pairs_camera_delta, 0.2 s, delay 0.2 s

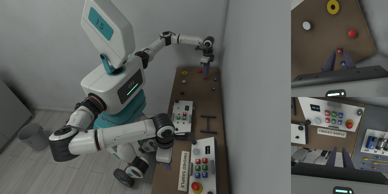R 97 278 722, 16 73 67, -23 68 -69, 23. L 460 -175 1321, 15 73 66, 57 -62 54, 33. Base. Camera 868, -16 -73 -67

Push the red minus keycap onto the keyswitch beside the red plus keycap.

R: position x=+0 y=+0 z=+0 rotation rx=+0.0 ry=-0.1 rz=+0.0 | L: position x=+2 y=+11 z=+9 rotation rx=+0.1 ry=+0.0 rz=-0.6 | base forward=+0 left=+0 turn_left=+0.0
